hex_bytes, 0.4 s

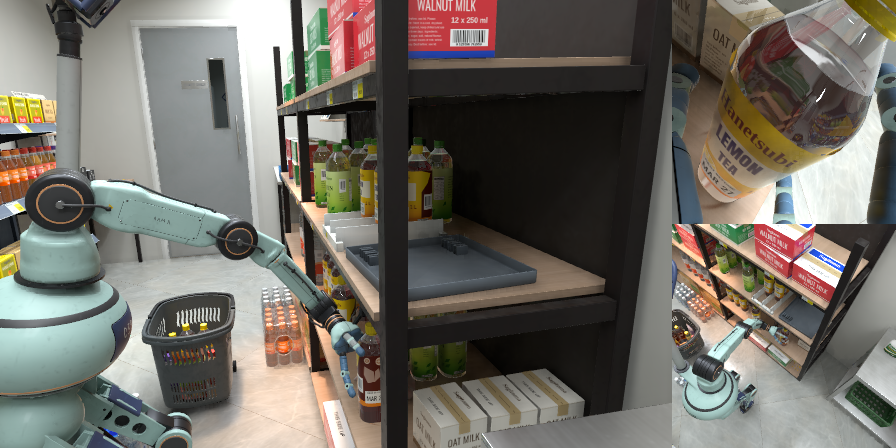R 61 610 976, 50 31 -81, -85 -1 -52, 142, tips 0 -82 147, 71 41 147, -71 41 147. Base. Camera 1204, -1 24 97, 100 4 0

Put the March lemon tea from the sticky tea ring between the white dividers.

8008008008008008005F08009D88586BD74584C94D73F845800800800
